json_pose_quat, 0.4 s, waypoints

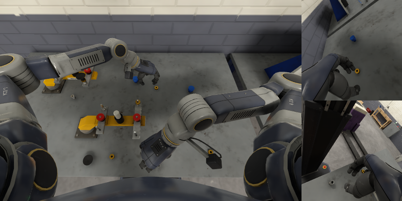R 145 -18 118, 0 0 -100, -58 82 0, 25, tips 15 26 124, 23 67 125, 6 67 125, -10 40 66, -21 39 59. L 505 12 73, -1 0 -100, -22 98 0, 40, tips 15 -20 124, 24 -75 125, 6 -74 125, -10 -40 66, -22 -39 59. Base. Head 0 60. Camera 100 0 595, 50 0 -87, 0 -100 0
{"right": {"position": [0.145, -0.018, 0.118], "rotation": [0.000, -0.304, 0.953, 0.003], "gripper": 0.025, "thumb": [0.015, 0.026, 0.124], "index": [0.023, 0.067, 0.125], "middle": [0.006, 0.067, 0.125], "ring": [-0.010, 0.040, 0.066], "little": [-0.021, 0.039, 0.059]}, "left": {"position": [0.505, 0.012, 0.073], "rotation": [0.003, 0.109, -0.994, -0.002], "gripper": 0.040, "thumb": [0.015, -0.020, 0.124], "index": [0.024, -0.075, 0.125], "middle": [0.006, -0.074, 0.125], "ring": [-0.010, -0.040, 0.066], "little": [-0.022, -0.039, 0.059]}, "base": [0.000, 0.000, 0.000], "head": [0.000, 1.048]}

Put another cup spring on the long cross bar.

{"right": {"position": [0.133, -0.032, 0.061], "rotation": [-0.001, -0.341, 0.940, 0.000], "middle": [0.006, 0.068, 0.125], "ring": [-0.010, 0.040, 0.065]}, "left": {"position": [0.519, -0.030, 0.042], "rotation": [-0.001, 0.089, -0.996, 0.000], "gripper": 0.039, "thumb": [0.015, -0.019, 0.124], "index": [0.024, -0.074, 0.125], "little": [-0.021, -0.039, 0.060]}}
